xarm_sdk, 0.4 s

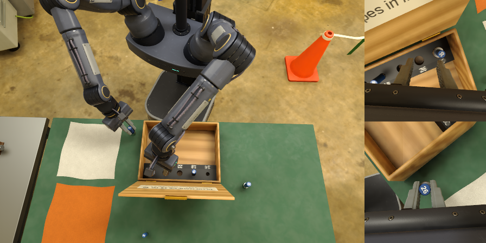R 535 16 95, 9 43 -90, 98 -20 1, 17. L 635 203 129, 27 -3 -96, -11 -99 0, 42. Base. Camera 745 353 1002, -34 -16 -93, -40 92 -1
right.set_servo_cartesian([534.7, 16.0, 94.8, 179.7, -25.9, 78.4])
right.set_gripper_position(134)
left.set_servo_cartesian([635.5, 203.2, 129.0, 179.9, -15.9, -6.1])
left.set_gripper_position(328)
base.move(0.0, 0.0, 0.0)

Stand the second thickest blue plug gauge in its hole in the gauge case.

right.set_servo_cartesian([573.2, 54.4, 157.3, 179.2, -25.4, 62.3])
right.set_gripper_position(0)
left.set_servo_cartesian([599.7, 295.0, 134.2, 179.9, -15.9, -2.6])
